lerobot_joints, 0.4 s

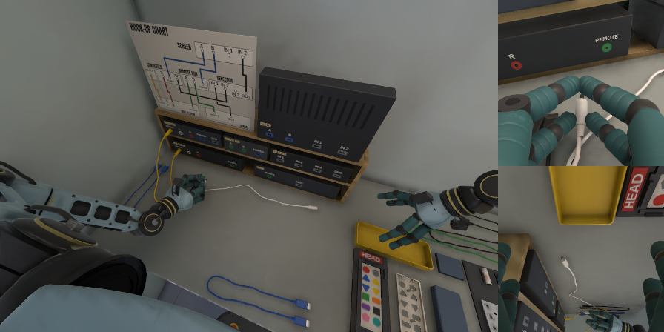R joints 72 52 -83 83 108 -70 -161, 515 -193 922, -4 50 -87, -100 -8 0, 112, tips 19 -66 131, 19 66 131, -19 66 131, -19 -66 131. L joints 11 85 -73 115 -67 -50 -137, 431 371 860, 95 -4 -30, -9 -99 -13, 0, tips 19 4 131, 19 -8 131, -19 -11 131, -19 12 131. Torso joints 733. Base. Head 26 49. Camera 123 34 1430, 59 29 -75, 43 -90 0
{"right_j1.pos": 71.5, "right_j2.pos": 52.0, "right_j3.pos": -82.6, "right_j4.pos": 83.2, "right_j5.pos": 108.1, "right_j6.pos": -69.6, "right_j7.pos": -160.7, "right_grip.pos": 100, "right_thumb_x.pos": 18.6, "right_thumb_y.pos": -65.9, "right_thumb_z.pos": 131.2, "right_index_x.pos": 18.6, "right_index_y.pos": 65.7, "right_index_z.pos": 131.2, "right_middle_x.pos": -18.6, "right_middle_y.pos": 65.7, "right_middle_z.pos": 131.2, "right_ring_x.pos": -18.6, "right_ring_y.pos": -65.7, "right_ring_z.pos": 131.2, "left_j1.pos": 10.7, "left_j2.pos": 85.0, "left_j3.pos": -72.9, "left_j4.pos": 115.0, "left_j5.pos": -66.8, "left_j6.pos": -49.7, "left_j7.pos": -136.7, "left_grip.pos": 0, "left_thumb_x.pos": 18.5, "left_thumb_y.pos": 4.4, "left_thumb_z.pos": 130.8, "left_index_x.pos": 18.6, "left_index_y.pos": -7.6, "left_index_z.pos": 130.7, "left_middle_x.pos": -18.6, "left_middle_y.pos": -11.5, "left_middle_z.pos": 131.4, "left_ring_x.pos": -18.6, "left_ring_y.pos": 11.5, "left_ring_z.pos": 131.3, "t1.pos": 732.9, "forward.pos": 0.0, "left.pos": 0.0, "turn_left.pos": 0.0, "pan.pos": 25.7, "tilt.pos": 48.7}

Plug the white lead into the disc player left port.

{"right_j1.pos": 71.5, "right_j2.pos": 52.0, "right_j3.pos": -82.6, "right_j4.pos": 83.2, "right_j5.pos": 108.1, "right_j6.pos": -69.6, "right_j7.pos": -160.7, "right_grip.pos": 100, "right_thumb_x.pos": 18.6, "right_thumb_y.pos": -65.8, "right_thumb_z.pos": 131.2, "right_index_x.pos": 18.6, "right_index_y.pos": 65.7, "right_index_z.pos": 131.2, "right_middle_x.pos": -18.6, "right_middle_y.pos": 65.7, "right_middle_z.pos": 131.2, "right_ring_x.pos": -18.6, "right_ring_y.pos": -65.7, "right_ring_z.pos": 131.2, "left_j1.pos": 11.6, "left_j2.pos": 81.8, "left_j3.pos": -71.7, "left_j4.pos": 108.8, "left_j5.pos": -63.5, "left_j6.pos": -49.7, "left_j7.pos": -139.5, "left_grip.pos": 0, "left_thumb_x.pos": 18.5, "left_thumb_y.pos": -0.5, "left_thumb_z.pos": 128.7, "left_index_x.pos": 18.6, "left_index_y.pos": -0.9, "left_index_z.pos": 127.6, "left_middle_x.pos": -18.6, "left_middle_y.pos": -2.0, "left_middle_z.pos": 127.9, "left_ring_x.pos": -18.6, "left_ring_y.pos": 1.9, "left_ring_z.pos": 127.6, "t1.pos": 732.9, "forward.pos": 0.0, "left.pos": 0.0, "turn_left.pos": 0.0, "pan.pos": 25.7, "tilt.pos": 48.7}
